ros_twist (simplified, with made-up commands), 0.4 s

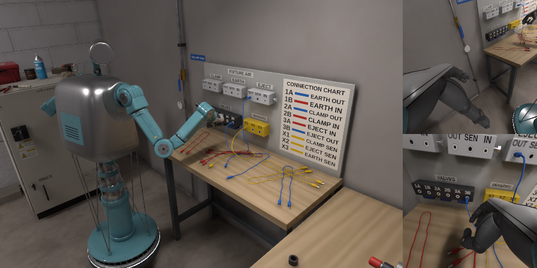R 410 -481 167, 25 50 -83, 88 -48 -2, 9, tips 17 30 106, 18 64 108, 6 43 74. L 307 350 230, -17 -38 -91, -91 42 0, 96, tips 15 12 123, 21 -106 124, 4 -106 125. Base. Camera -813 -1307 790, 73 55 -41, 58 -82 -6

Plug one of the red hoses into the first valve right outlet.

right_twist: {linear: {x: 0.004, y: 0.001, z: -0.018}, angular: {x: 0.00, y: 0.02, z: 0.11}}
right_gripper: {position: 0.009}
right_thumb: {thumb_x: 0.000, thumb_y: 0.000, thumb_z: 0.000}
right_index: {index_x: 0.000, index_y: 0.000, index_z: 0.000}
right_middle: {middle_x: 0.000, middle_y: 0.000, middle_z: 0.000}
left_twist: {linear: {x: 0.000, y: 0.000, z: 0.000}, angular: {x: 0.00, y: 0.00, z: 0.00}}
left_gripper: {position: 0.096}
left_thumb: {thumb_x: 0.000, thumb_y: 0.000, thumb_z: 0.000}
left_index: {index_x: 0.000, index_y: 0.000, index_z: 0.000}
left_middle: {middle_x: 0.000, middle_y: 0.000, middle_z: 0.000}
cmd_vel: {linear: {x: 0.001, y: 0.002}, angular: {z: 0.000}}
